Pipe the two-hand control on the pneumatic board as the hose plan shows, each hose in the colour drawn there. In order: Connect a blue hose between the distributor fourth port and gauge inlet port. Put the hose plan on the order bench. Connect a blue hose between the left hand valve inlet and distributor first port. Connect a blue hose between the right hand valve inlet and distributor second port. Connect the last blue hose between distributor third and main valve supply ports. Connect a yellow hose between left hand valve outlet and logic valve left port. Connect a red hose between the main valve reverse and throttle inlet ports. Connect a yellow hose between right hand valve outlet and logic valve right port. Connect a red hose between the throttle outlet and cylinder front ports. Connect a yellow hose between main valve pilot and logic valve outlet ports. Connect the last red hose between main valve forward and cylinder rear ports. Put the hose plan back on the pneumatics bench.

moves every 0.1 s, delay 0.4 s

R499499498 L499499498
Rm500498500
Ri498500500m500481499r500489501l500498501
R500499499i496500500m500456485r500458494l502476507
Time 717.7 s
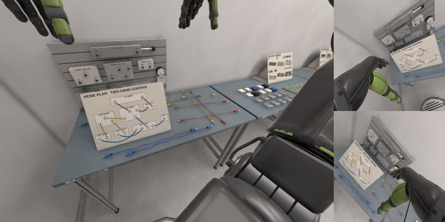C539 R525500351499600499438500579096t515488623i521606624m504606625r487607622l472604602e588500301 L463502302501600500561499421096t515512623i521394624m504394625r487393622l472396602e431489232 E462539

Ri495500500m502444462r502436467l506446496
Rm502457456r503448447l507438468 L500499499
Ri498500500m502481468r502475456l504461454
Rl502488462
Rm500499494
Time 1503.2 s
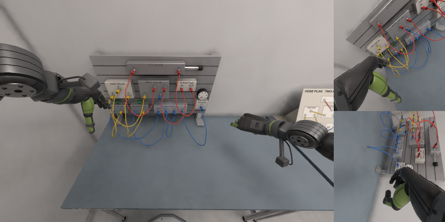C541 R595602341529572563409500542010t517529606i518565608m506543574r490540566l479539560e636556236 L446565320501600500499500400096t515512623i521395624m504394625r488393621l472396602e377531260 E500540

B474438500
B474439499
B474440499
B475443499
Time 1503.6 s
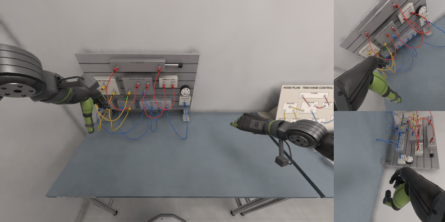C541 R595602341529572563409500542010t517529606i518565608m506543574r490540566l479539560e635556237 L445565320501600500499500400096t515512623i521395624m504394625r488393621l472396602e375531261 E500540

B477447500
B480453500
B483460500
B486467499
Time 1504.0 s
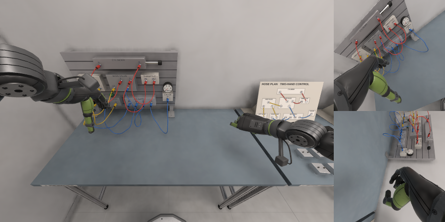C541 R594602341529572563409500542010t517529606i518565608m506543574r490540566l479539560e634556238 L445565320501600499499500400096t515512623i521395624m504394625r488393621l472396602e375531261 E500540

B490476499
B494485500
B497493500
B499496500
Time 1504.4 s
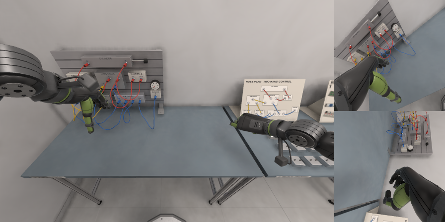C540 R594602341529572563409499542010t517529606i518565608m506543574r490540566l479539560e637556237 L445565320501600500499500400096t515512623i521395624m504394625r488393621l472396602e377531260 E500540

B500493500
B500487500
L505498498500500500500 B500481500
L506497498 B499476500
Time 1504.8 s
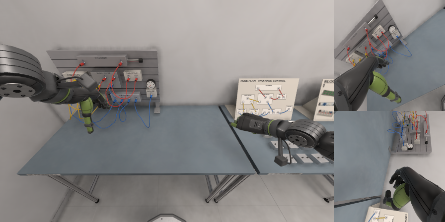C540 R594602341529572563409500542010t517529606i518565608m506543574r490540566l479539560e637556237 L444565320501600500499500400096t515512623i521395624m504394625r488393621l472396602e377532260 E500540

B499471500
B499465500
B499461500
B498456500
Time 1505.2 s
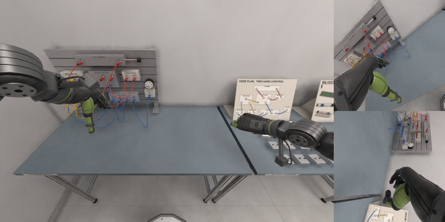C541 R595601341530572563409500542010t517529606i518565608m506543574r490540566l479539560e640556236 L446566320502600499499499400096t515512623i521395624m504394625r488393621l472396602e380531260 E500540

B498452500
B499449500
B499445500
B498442500
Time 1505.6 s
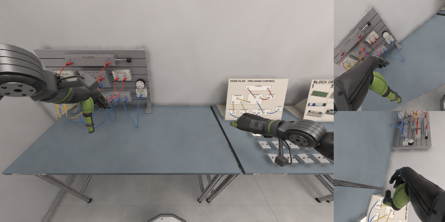C541 R595602341529572563409500542010t517529606i518565608m506543574r490540566l479539560e639556236 L445565320502600499499499400096t515512623i521395624m504394625r488393621l472396602e379531260 E500540

B498439500
B498438500
B498436500
B498435500
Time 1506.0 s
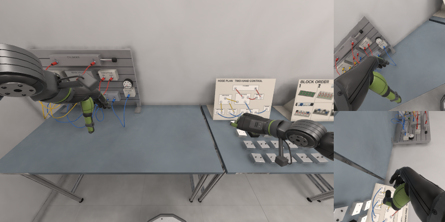C541 R595602341529572563409500542010t517529606i518565608m506543574r490540566l479539560e635556236 L445565320502600499499499400096t515512623i521395624m504394625r488393621l472396602e375531260 E500540

B498434500
B498434500
B498434500
B498435500
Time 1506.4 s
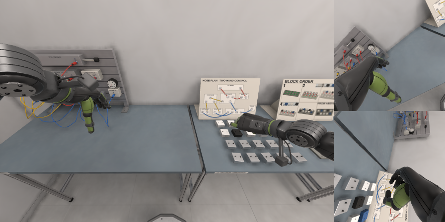C541 R595602341529572563409500542010t517529606i518565608m506543574r490540566l479539560e635556236 L445565320501600499499499400096t515512623i521395624m504394625r488393621l472396602e375531260 E500540

B498437500
B498439500
B498441500
B498443500
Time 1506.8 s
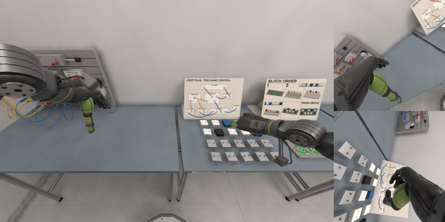C541 R595602341529572563409500542010t517529606i518565608m506543574r490540566l479539560e634556236 L445565320501600499499499400096t515512623i521395624m504394625r488393621l472396602e375531260 E500540

B498446499
B498450499
B499455500
B499460500
